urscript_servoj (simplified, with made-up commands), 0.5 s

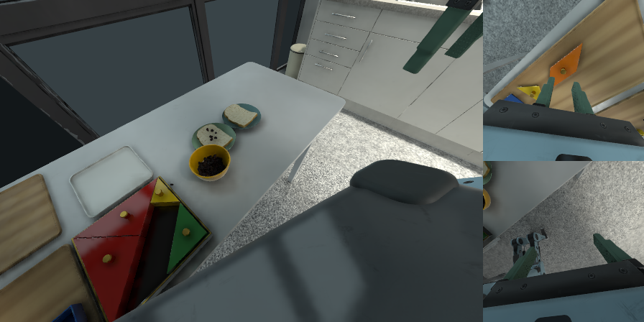R joints 57 118 5 114 127 -105 24, 323 -450 331, 0 0 -100, 0 -100 0, 110. L joints 126 49 -87 33 -93 94 -47, 609 592 114, 0 0 -100, -52 -85 0, 34. Torso joints 303. Base. Camera 210 -36 443, 52 -26 -81, -46 -89 0
right: servoj([0.9937, 2.0585, 0.0921, 1.9852, 2.2180, -1.8260, 0.4213])
right: rq_move(0)
left: servoj([2.2060, 0.8546, -1.5254, 0.5839, -1.6206, 1.6412, -0.8235])
left: rq_move(175)
set_torso([0.303])
set_base([0.000, 0.000, 0.0000])

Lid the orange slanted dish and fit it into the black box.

right: servoj([0.9896, 2.0614, 0.0950, 1.9856, 2.2190, -1.8251, 0.4219])
left: servoj([2.2052, 0.8548, -1.5246, 0.5798, -1.6196, 1.6400, -0.8263])
set_base([0.000, 0.000, 0.0005])
